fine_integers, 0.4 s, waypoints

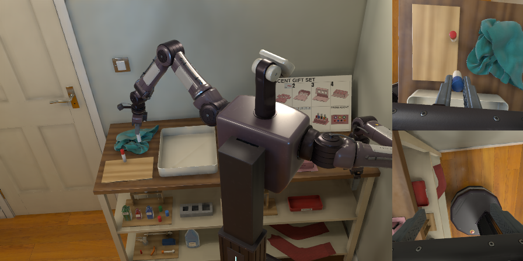R 359 -256 145, 0 0 -100, -81 -58 -1, 110. L 91 731 196, -12 17 -98, 81 58 0, 17. Base. Camera -945 -507 1440, 60 50 -63, 58 -81 -9
35879,-25613,14500,-27904,14335,-36,10985,9063,73127,19587,-13474,-26249,-1387,1724,0,0,0

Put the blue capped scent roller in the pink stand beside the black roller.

35865,-25594,14497,-27899,14332,-40,10985,18870,61752,20106,-19381,-23048,-1902,942,-1,5,4
